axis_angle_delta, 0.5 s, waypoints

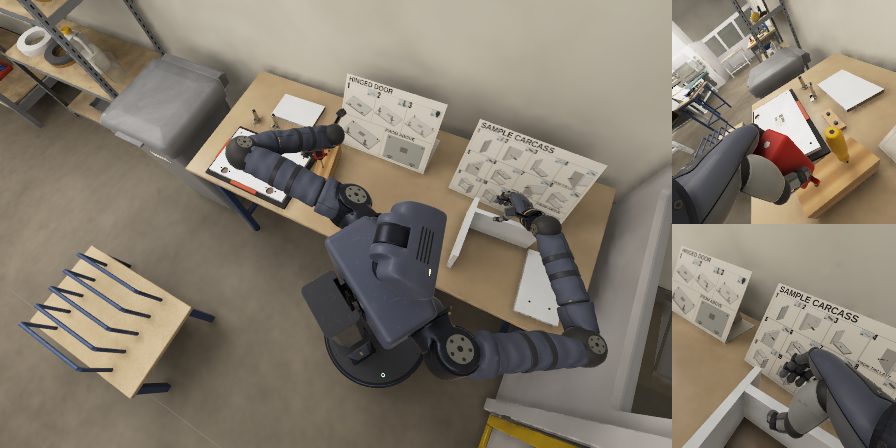R 531 47 183, -22 35 -91, 74 67 7, 49, tips 15 15 124, 21 79 125, 4 79 125, -12 80 121, -28 81 109. L 133 603 202, 7 10 -99, 57 -82 -5, 27, tips 40 -28 121, 17 -75 125, 3 -65 124, -12 -62 121, -27 -67 109. Base. Camera -95 -177 1282, 11 40 -91, 86 -50 -11

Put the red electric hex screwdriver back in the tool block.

right position: 0.0 0.0 0.0; rotation: 0.54 0.49 0.69 0.1; gripper: 4.9; thumb: 0.0 0.0 0.0; index: 0.0 0.0 0.0; middle: -0.1 0.0 0.0; little: 0.0 0.0 0.0
left position: 0.1 -0.1 -2.8; rotation: 0.91 -0.10 0.41 0.1; gripper: 1.2; thumb: -0.7 -4.0 -1.9; index: 0.3 3.0 -0.9; middle: 0.1 1.0 -0.4; ring: 0.0 0.0 0.0; little: 0.0 0.0 0.0
base: 0.0 0.0 0.0
